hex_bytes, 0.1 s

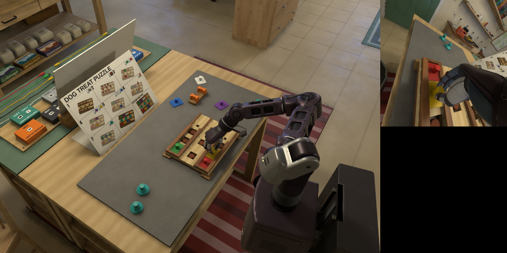R 94 1050 845, -3 100 -1, -93 -3 -37, 10, tips 13 26 104, 21 49 105, 5 48 105, -8 36 47, -18 35 43. Base. Camera 1120, 0 73 68, 100 0 0

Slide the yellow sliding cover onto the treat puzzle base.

800800800800800800D858007F18017FF828801800829802800800800800800800800800800
